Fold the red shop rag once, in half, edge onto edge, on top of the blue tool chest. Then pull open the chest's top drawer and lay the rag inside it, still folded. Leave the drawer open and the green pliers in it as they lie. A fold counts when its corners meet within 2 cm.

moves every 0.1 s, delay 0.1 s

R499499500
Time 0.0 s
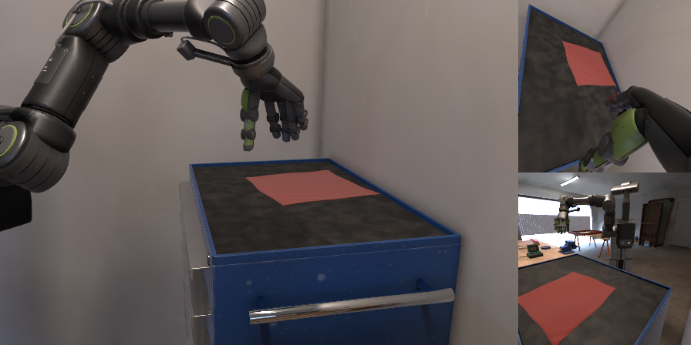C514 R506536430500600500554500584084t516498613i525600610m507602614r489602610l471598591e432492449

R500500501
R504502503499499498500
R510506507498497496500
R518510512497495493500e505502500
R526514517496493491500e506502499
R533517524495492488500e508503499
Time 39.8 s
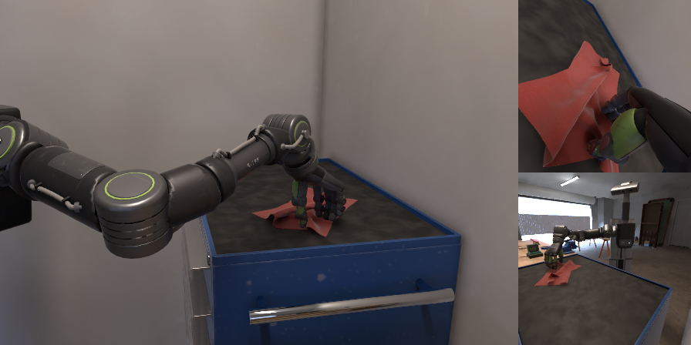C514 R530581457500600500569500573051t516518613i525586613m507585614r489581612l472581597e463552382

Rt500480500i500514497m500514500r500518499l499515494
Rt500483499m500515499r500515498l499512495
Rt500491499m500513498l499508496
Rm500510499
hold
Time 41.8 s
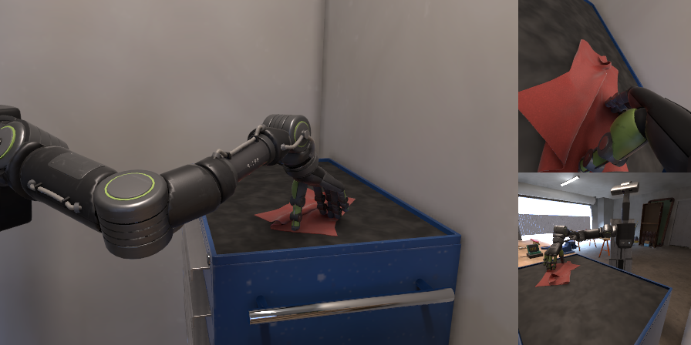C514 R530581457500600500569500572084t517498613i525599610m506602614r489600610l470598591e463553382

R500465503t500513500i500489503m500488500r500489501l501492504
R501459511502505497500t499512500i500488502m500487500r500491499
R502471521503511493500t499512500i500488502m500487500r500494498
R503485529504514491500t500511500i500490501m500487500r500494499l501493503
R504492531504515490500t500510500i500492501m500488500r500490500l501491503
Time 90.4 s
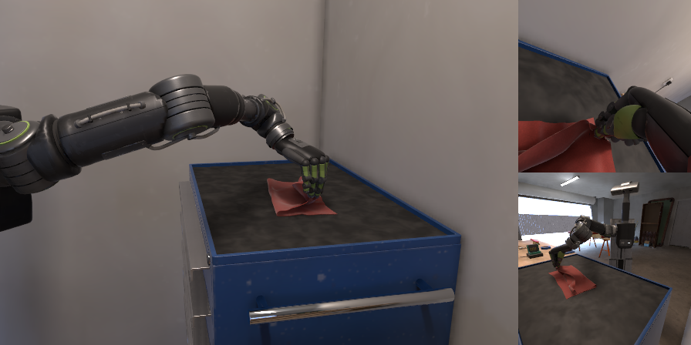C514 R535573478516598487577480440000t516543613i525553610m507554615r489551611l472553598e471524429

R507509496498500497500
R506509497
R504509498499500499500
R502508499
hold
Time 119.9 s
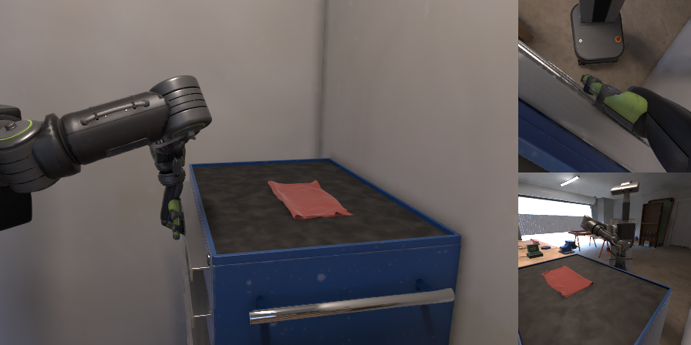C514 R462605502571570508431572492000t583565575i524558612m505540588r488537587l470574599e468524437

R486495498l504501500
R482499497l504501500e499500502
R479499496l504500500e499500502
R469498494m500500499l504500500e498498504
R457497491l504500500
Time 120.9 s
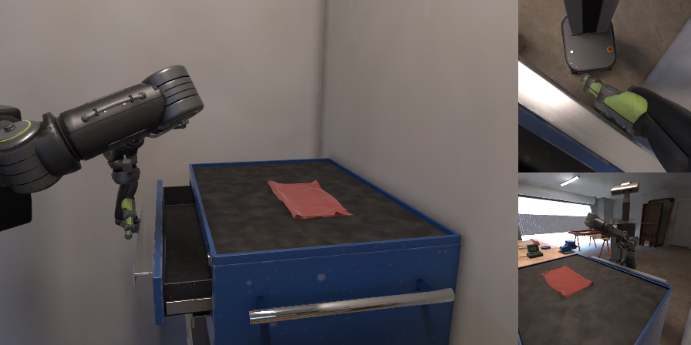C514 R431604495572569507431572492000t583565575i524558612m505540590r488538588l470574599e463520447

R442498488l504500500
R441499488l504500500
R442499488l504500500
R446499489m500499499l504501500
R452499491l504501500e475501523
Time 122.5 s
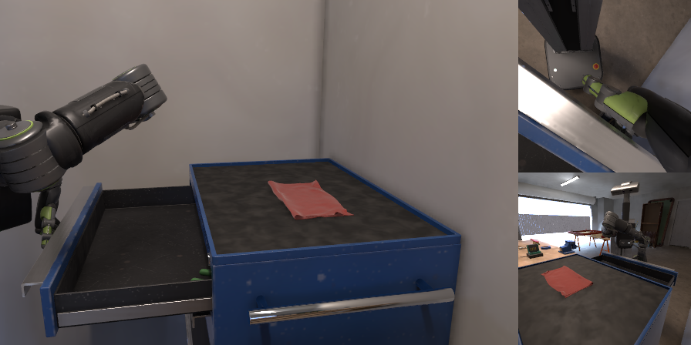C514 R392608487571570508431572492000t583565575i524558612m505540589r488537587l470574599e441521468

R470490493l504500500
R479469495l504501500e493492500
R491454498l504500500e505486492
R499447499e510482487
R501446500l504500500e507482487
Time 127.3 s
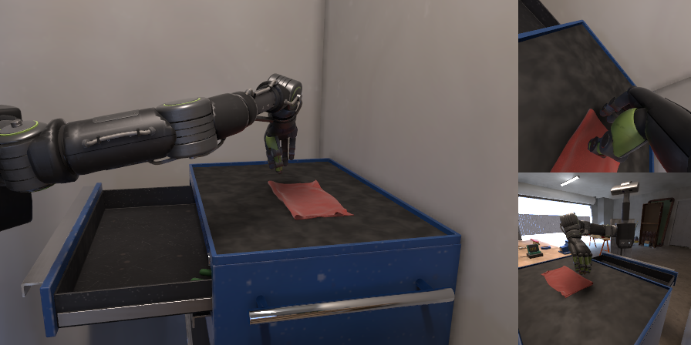C514 R518569516511599498490503599040t516522614i525578614m507578614r489579611l472577599e472532432

R518500507503506501500
hold
hold
hold
hold
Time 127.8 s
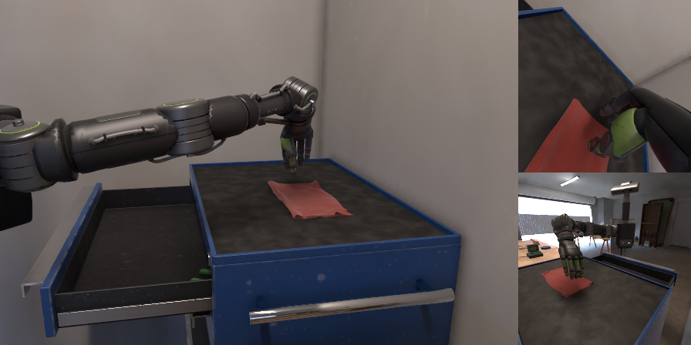C514 R523569518510599500495500600040t516522614i525578614m507578614r489579611l472577599e470532438

hold
hold
R496497500
hold
hold
hold
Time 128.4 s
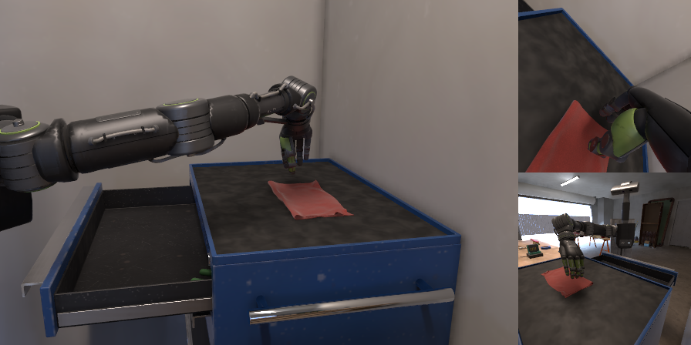C514 R523569518510599500495500600040t516522614i525578614m507578614r489579611l472577599e471532437

R503510501
R506520501499499500500
R507524501
R505522501
R502517500
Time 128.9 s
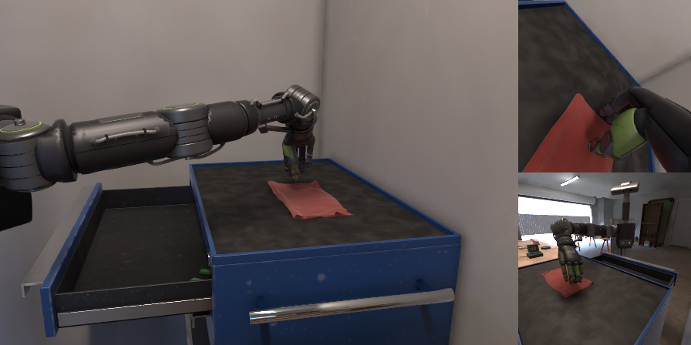C514 R526576519510600499494501600040t516522614i525578614m507578614r489579611l472577599e469536443

R499513500
R499507499
hold
Rm500501500
hold
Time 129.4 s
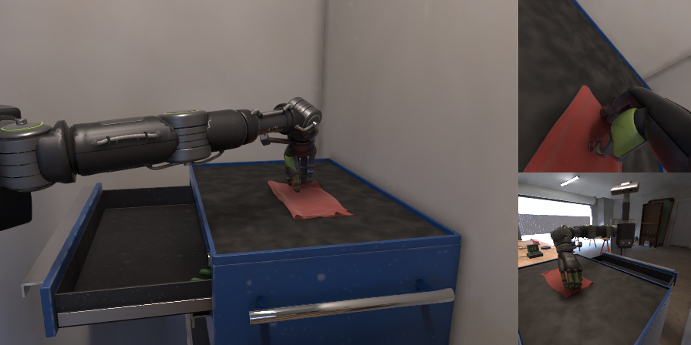C514 R526580519510599500495501600040t516522614i525578614m507578614r489579611l472577599e469537443

hold
Rt500506500i500495500m500495500r500495500l500494501
hold
R499502500i500495500m500495500r500495500l500494501
Rt501506500i500495500m500495500r500495500l500495500
Rt501506500i500495500m500495500r500495500l500495500
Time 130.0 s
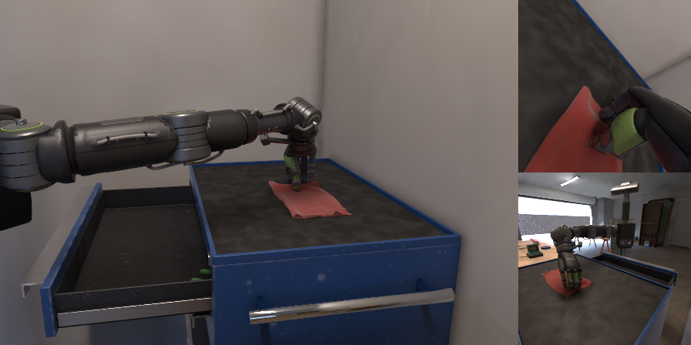C514 R526580519510599500495501600029t516527614i524573614m507573614r489573611l472569599e469537443

Rt501506500i500495500m500495500r500495500
Rt501507500i500495500m500495500r500495500
Rt500507499i500495499m500495500r500495500l500497500
Rt500507499i500495499m500495500r500495500
Rt501507500i500498500m500495500r500494500
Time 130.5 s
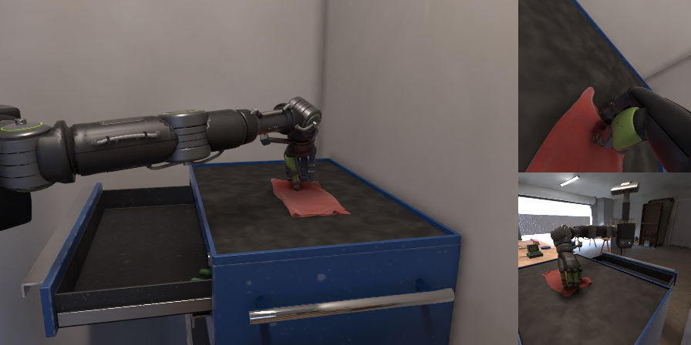C514 R526581519510599500495501600014t515535613i524565613m507565614r489565611l472564599e469537443

Rm500495500r500494500l500498500
Rt501506500m500495500r500494500
R499503500t501508499i500497500m500494500r500494500l500497500
Ri501496499m500494500r500494500l500497500
Rt501508498m500494500r500494499l500496500
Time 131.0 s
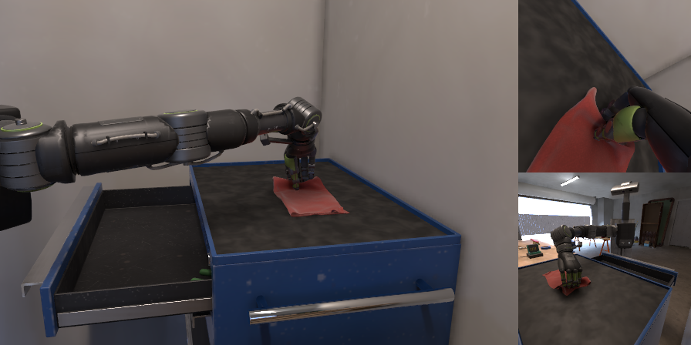C514 R526580519510599500494501600003t516541614i525562612m507558615r489557612l472561599e469537443

Rr500494499l500495499
Rt500503499i500499500m500499499l500495499
Rl500496499
Ri499498500l500497500
Rt500502500i500496499
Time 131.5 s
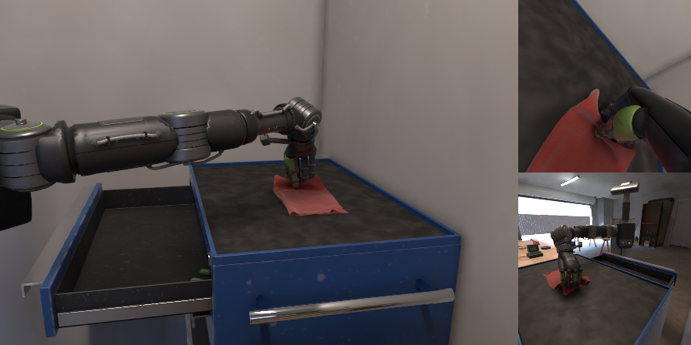C514 R526581519510599500494500600001t516541614i525560612m507557615r489551611l472554598e469537443

Ri500496499
Ri500496499
Ri500495499
hold
Ri499494498
Rt501507498i499498499
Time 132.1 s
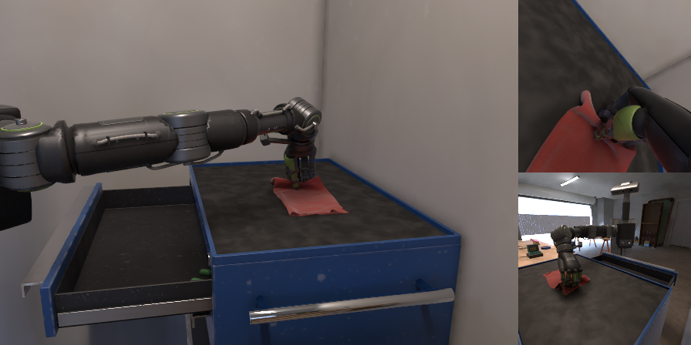C514 R526581519510599500494501600000t516540614i526556611m507557615r489551611l472553598e469537443

Rt501512497i499496499m499497499
Rt502515495i499495498m499496498
hold
hold
hold
Ri498494498
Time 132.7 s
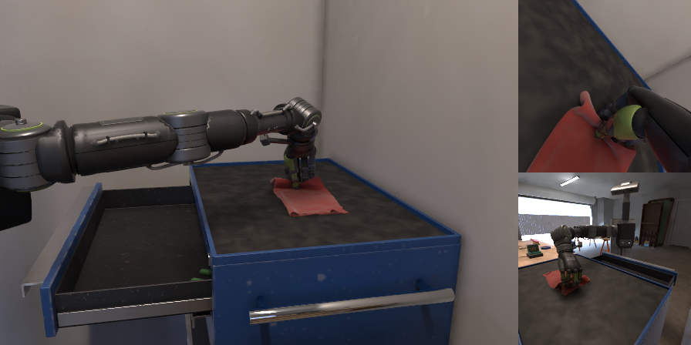C514 R526581519510599500494501600000t516542613i526557611m506558614r489551611l472553598e469537443

R498498498
R497490497
R496480496500500501500
R494472493500499501500
R491468491500497502500
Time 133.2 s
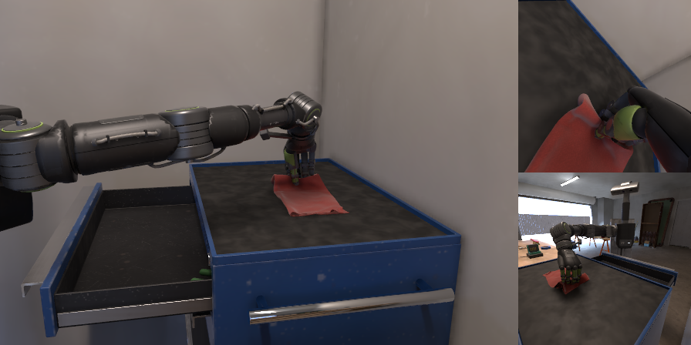C514 R525575517509600500494501600000t515542613i525557611m506558615r489551611l472553598e470534440

R490465489500496503500
R492471491500497503500
R495483495500498502500
hold
hold
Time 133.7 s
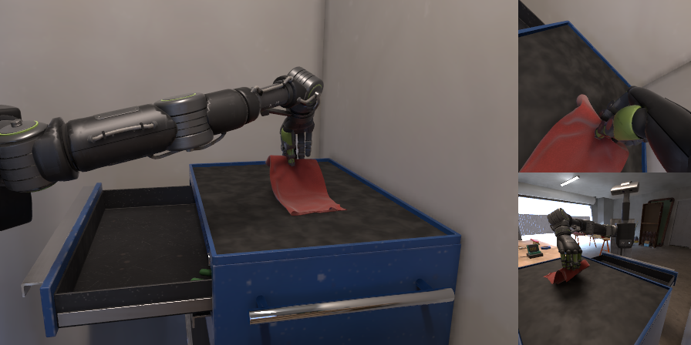C514 R523564514506600500490500599000t516542613i525557611m506558615r489551611l472553598e470530439

hold
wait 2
R499499498
hold
hold
R498499499
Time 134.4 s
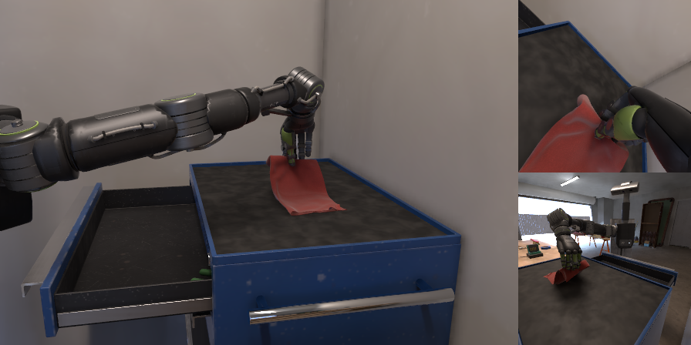C514 R523564514506600500490500599000t516542613i525557611m506558615r489551611l472553598e470530438

hold
hold
hold
hold
R496487494499499500500
R494474487499498501500
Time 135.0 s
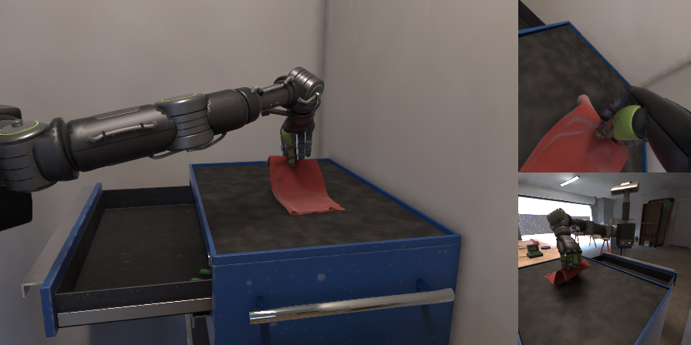C514 R522563513505600500489501599000t516542613i525557611m506558615r489551611l472553598e470530438

R492464481499497501500
R491461479499496502500
R489460480499496502500
R486460481498497502500
R481460481497497501500
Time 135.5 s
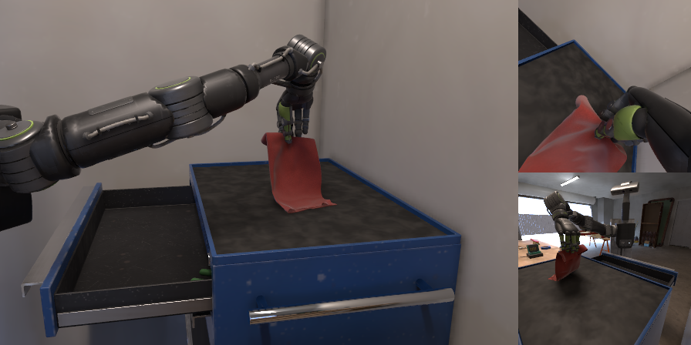C514 R518544504503600498484502599000t516542613i525557611m506558615r489551611l472553598e469522433

R478460482497498501500e498488487
R474460482496498501500
R471461483496498500500
R467465484496498500500
R463470484496499500500
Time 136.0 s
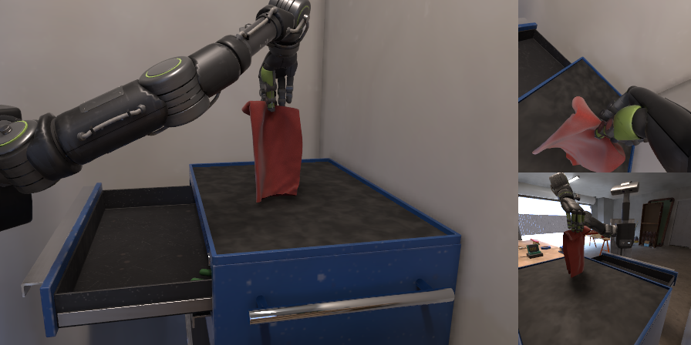C514 R506526495503600492480508598000t516542613i525557611m506558615r489551611l472553598e468516425

R458479485495499500500
R453488486495500500500
R451495488495500500500
R450498489496500500500
R450499489496500500500e502506484
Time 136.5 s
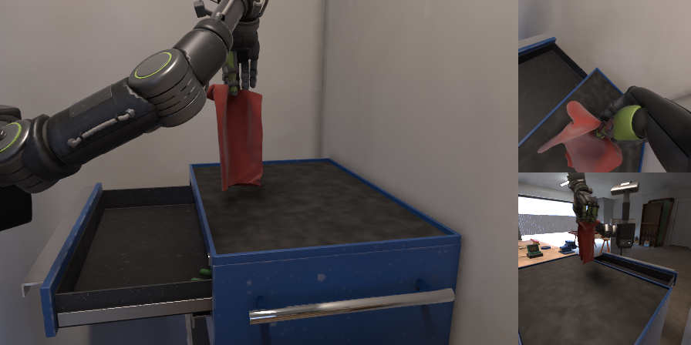C514 R484520488504599485480516597000t516542613i525557611m506558615r489551611l472553598e468515413

R450500489496500500500
R450500489495500500500
R450500489496499500500
R450500489496499500500
R451501489496500500500
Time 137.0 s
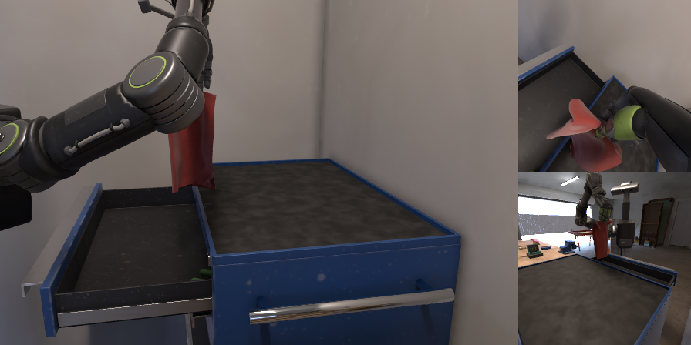C514 R460520482506597478480523595000t516542613i525557611m506558615r489551611l472553598e468516408

R452506489495500500500
R456515490495500500500
R466525492495500500500
R475534494496500500500
R483540495496500500500
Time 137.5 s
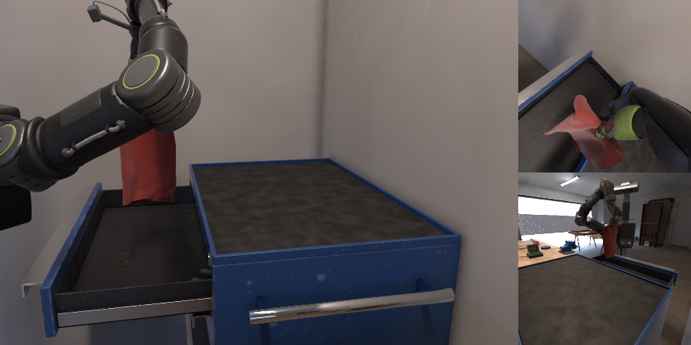C514 R441529477507595471481530593000t516542613i525557611m506558615r489551611l472553598e468516405

R486542496497500500500
R488537497497500500500
R490529498
R494517499499500500500
hold
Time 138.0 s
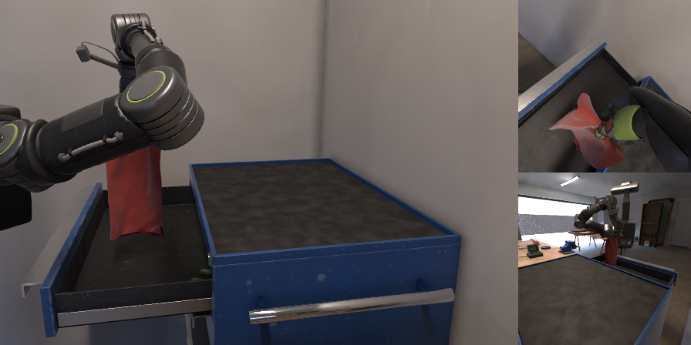C514 R436545475507594467481534592000t516542613i525557611m506558615r489551611l472553598e469522402

hold
hold
hold
hold
R500500502e501503503
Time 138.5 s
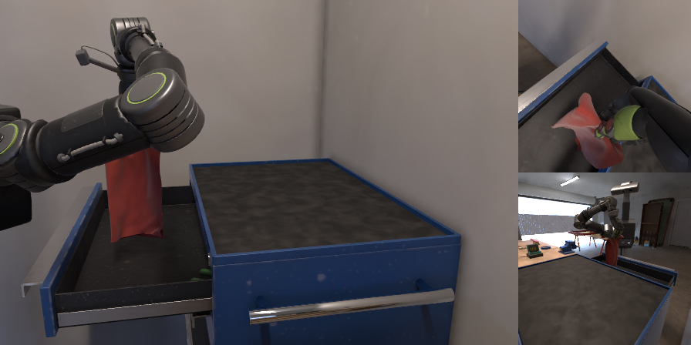C514 R436546475507594467481534592000t516542613i525557611m506558615r489551611l472553598e469522402

hold
hold
hold
hold
hold
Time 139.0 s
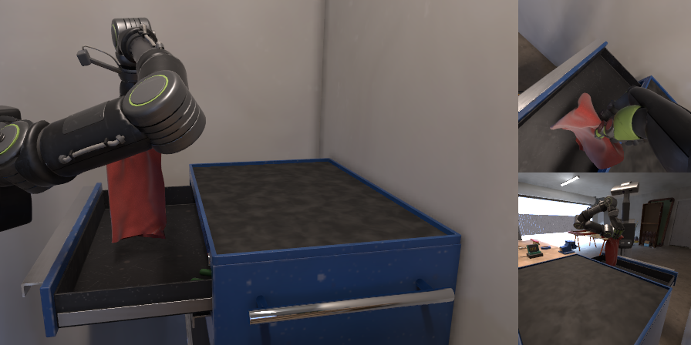C514 R436546476507594467481534592000t516542613i525557611m506558615r489551611l472553598e470522403

hold
hold
hold
hold
hold
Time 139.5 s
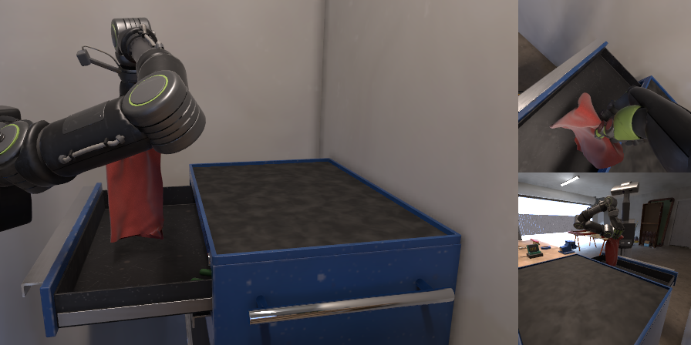C514 R436546476507594467481534592000t516542613i525557611m506558615r489551611l472553598e470522403

hold
hold
hold
hold
hold
hold
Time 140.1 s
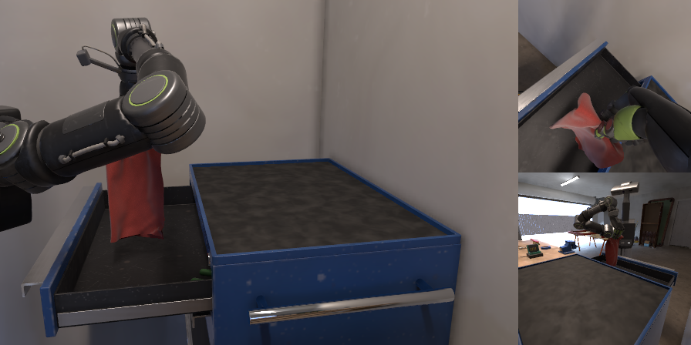C514 R436546475507594467481534592000t516542613i525557611m506558615r489551611l472553598e470522403

R498509502
R498520503
R497528506
R497530509
R495526517501500500500
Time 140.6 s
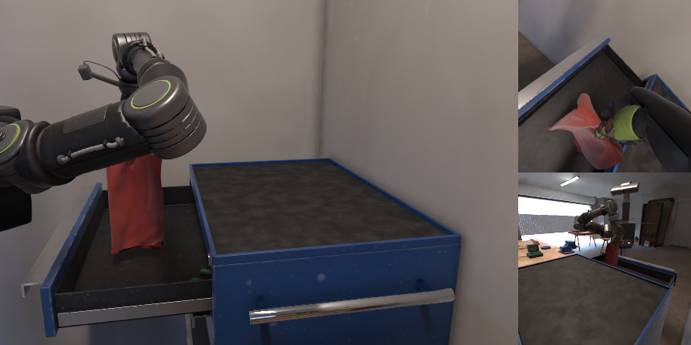C514 R436555478507594466481534592000t516542613i525557611m506558615r489551611l472553598e470525403

R494522523502500500500
R493518527503500500500
R493517528503500501500
R493518527504500501500
R494519528505500501500
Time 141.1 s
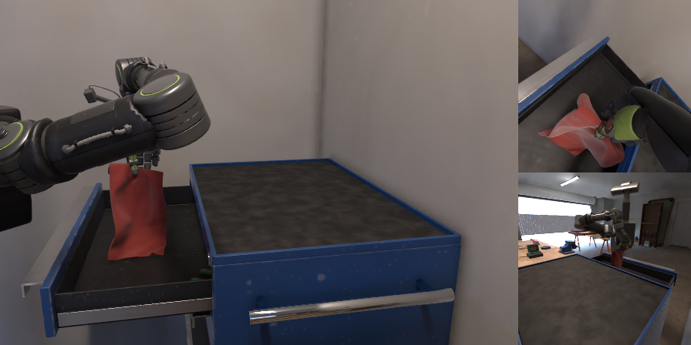C514 R433565490506595470480531593000t516542613i525557611m506558615r489551611l472553598e471522411

R493521529505500501500
R493522530506500501500e502503521
R493525530507500501500
R493525530508500501500
R493526530508500502500
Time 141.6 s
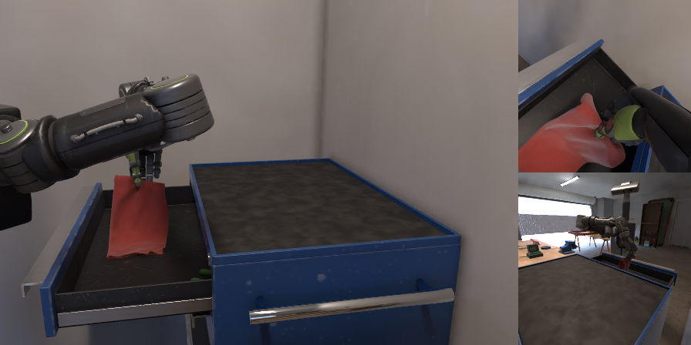C514 R430577505505598479479521595000t516542613i525557611m506558615r489551611l472553598e472523422

R492524530508500502500
R493524530508501502500
R493521531509501501500
R493520531510500501500
R492518532510500502500e497512521
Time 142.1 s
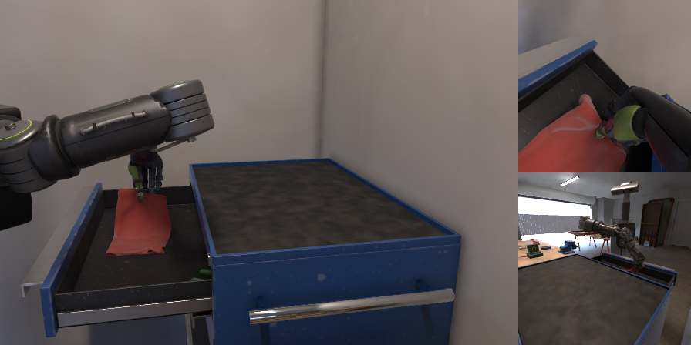C514 R427589520502600492479508598000t516542613i525557611m506558615r489551611l472553598e470525433

R492518532510500502500
R492516532511500502500
R493516531511500502500
R494516528509501502500
R496516521506501501500
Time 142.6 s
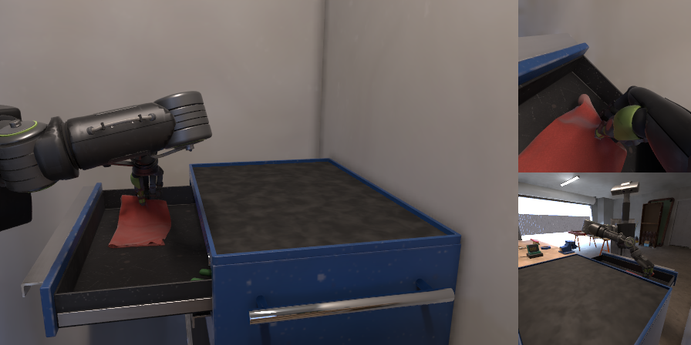C514 R423598536498600508479492597000t516542613i525557611m506558615r489551611l472553598e468531443

R497515512
R499513503498500499500
R500512497495500499500
R501512495493500498500
R500511494493500498500
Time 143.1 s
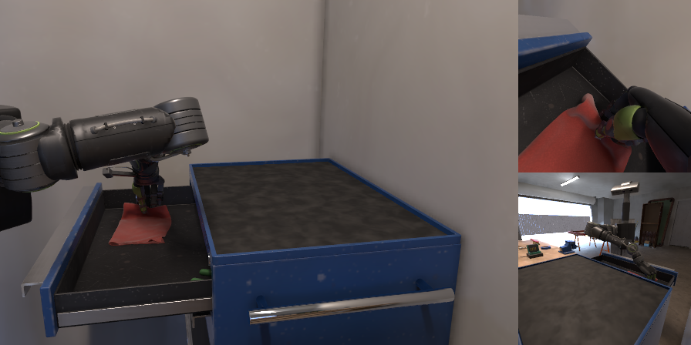C514 R423605538499600504479496598000t516542613i525557611m506558615r489551611l472553598e466534447

R500506496495500499500
hold
R499500499499500499500
R499500500
hold
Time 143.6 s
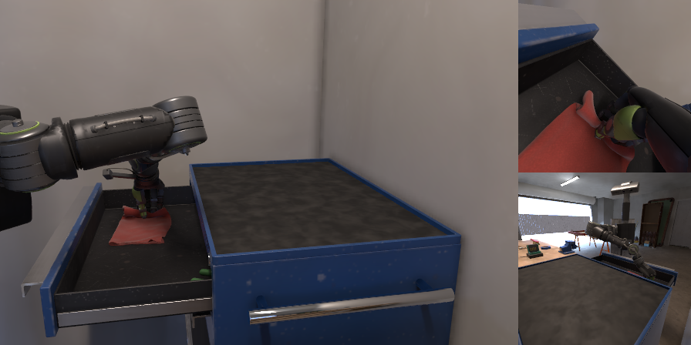C514 R423607536500600499479501598000t516542613i525557611m506558615r489551611l472553598e465533449

hold
hold
hold
R499500499
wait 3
Rt502510497i499496499m500498499r500503501l500502500
Rt501497500i500506501m500507500r500512502l499511502
Rt501484500i500517502m500514500r500522502l499522501
Rt501481500i500521502m500517500r500525500l500519500
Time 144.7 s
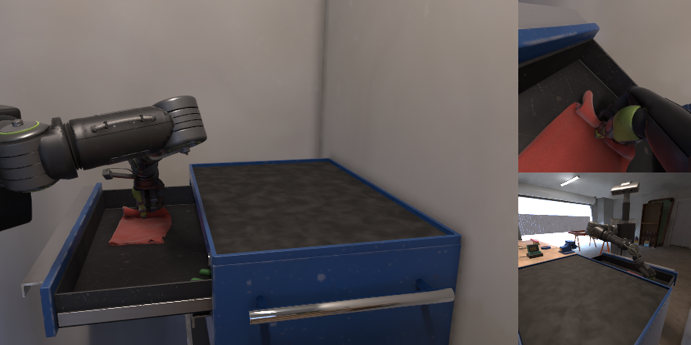C514 R423607536501600499479501598007t516539613i525561612m506563614r489560613l470564600e465533449

R499500500t500480500m500513500l501512499
Rt499488500m500510500l501509498
Rr500505499l501506499
Rt500499500m500505500l501503499
hold
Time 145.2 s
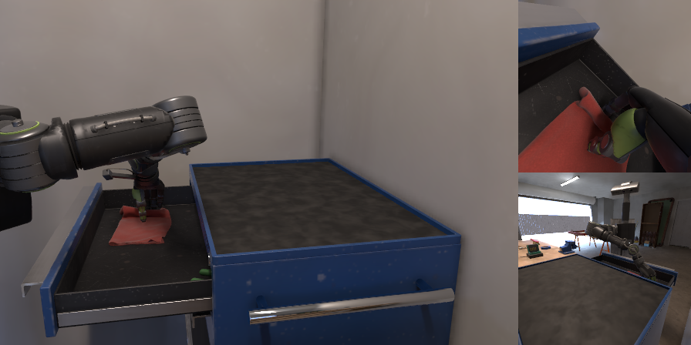C514 R423607536501600499479501598041t516521614i525577614m506579614r489579612l472579598e465533449

Rl500501500
Rl500500501
hold
Rl500501500
Rl500501500
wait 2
R499489499m501500500
R499478500m501499500
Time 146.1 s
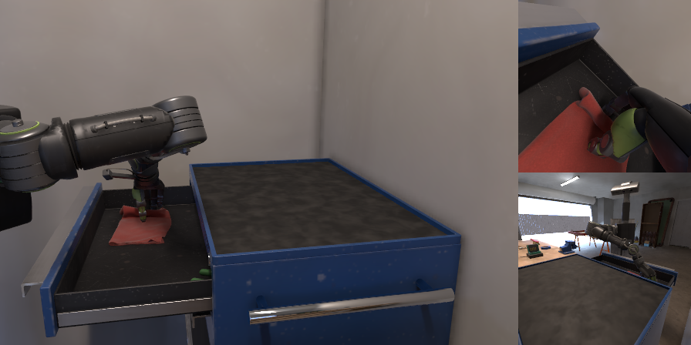C514 R423606536501600499479501598041t516521614i525577614m506580614r489580611l472580598e466533448

R499469503m500499500
R500468507
R501466517
R502464527e491495513
R503462534
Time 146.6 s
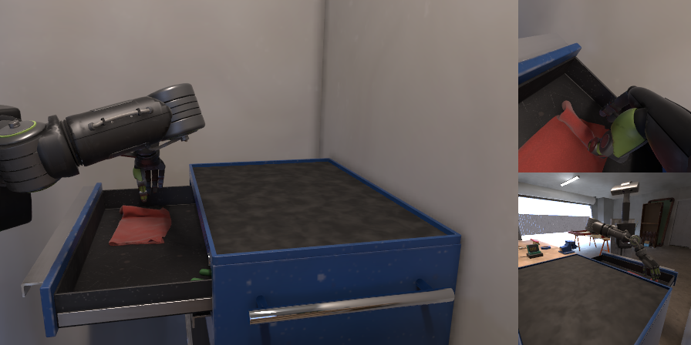C514 R424590542501600499479501598041t516521614i525578614m507580614r489580611l472580598e463527450

R503465534
R501477522
R500490509
hold
hold
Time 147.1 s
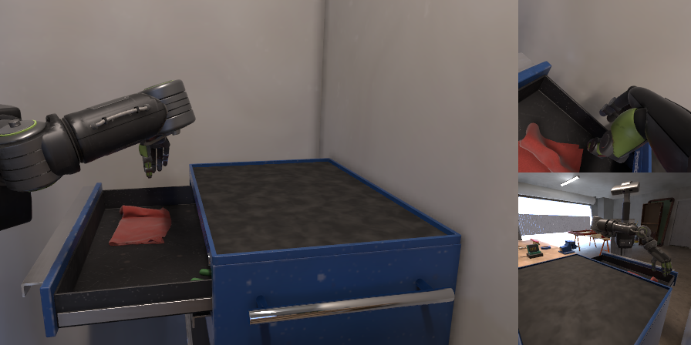C514 R425581552500600499479501598041t516521614i525578614m507580614r489580611l472580598e459526455

hold
R496511489
R493523479501500501500
R492531472e513506484
R493530472e512507485
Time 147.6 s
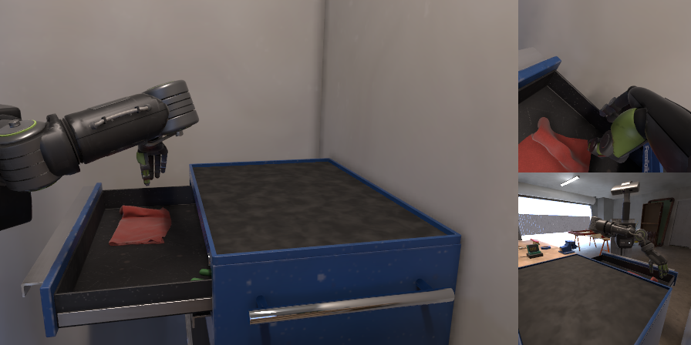C514 R423588545500600500479500598041t516521614i525578614m507580614r489580611l472580598e462527451

R493528476501500500500
R494524481
R495522488
R498519494
R499518498
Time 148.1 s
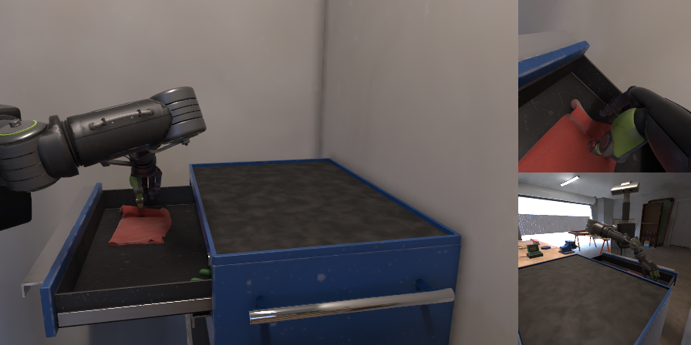C514 R422600537500600501479499598041t516521614i525578614m507579614r489580611l472580598e465530448

R499517499
R498516499
R499513500
R499507500
hold
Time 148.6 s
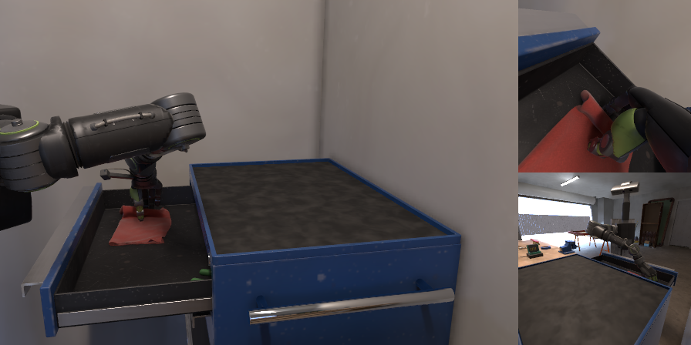C514 R421607537499600501479499598041t516521614i525578614m507579614r489580611l472580598e465532450

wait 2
Rt500495500i500506500m500505500r500504500l500504499
Rt500487499i500511499m500512500r500510500l500507498
R499500500t500480499i500515498m500519500r500513500l500511496
Rt500479498i500513497m500520498r500512500
Rt500483498i500508498m500515498l500507497
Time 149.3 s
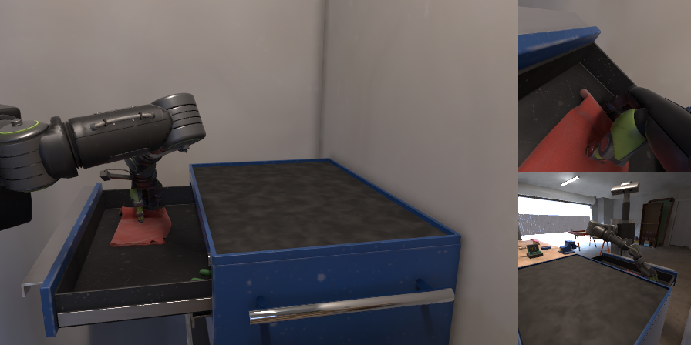C514 R421607537500600501479499598068t516508613i525590613m507594615r489591612l472588595e465532450

Rt500496500r500504500
Rt500504501m500497501
Rm500493501
Rm500493501r500499500l500501500
Rt500502500
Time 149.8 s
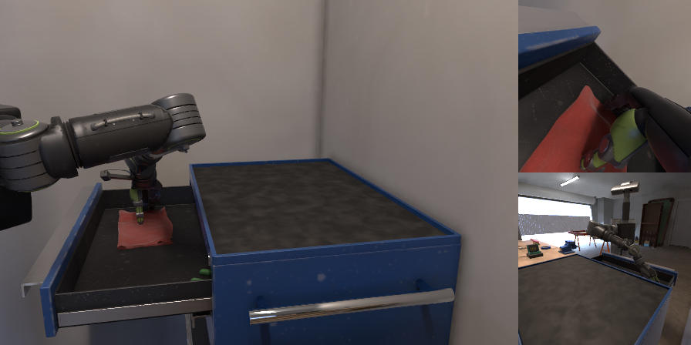C514 R421608537500600501479499598078t516502613i525592612m507599614r489597612l472593593e465532450

hold
R499498499t500501500
R499489499
R499479500
R499472501
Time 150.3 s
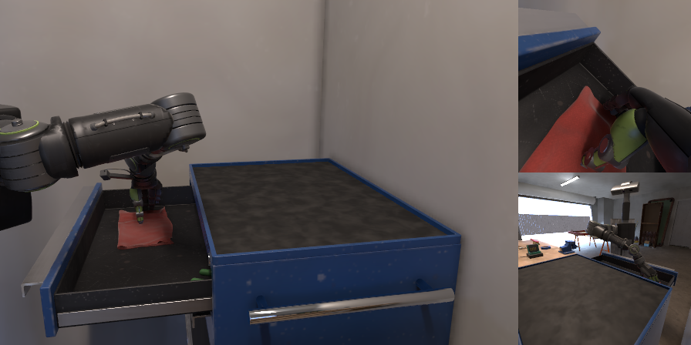C514 R421605537500600501479499598075t516503613i525593612m507597614r489596612l472593593e465530449

R500469502
R502468510e498491499
R504468519e495495506
R506469528e491497513
R508468534e487497518
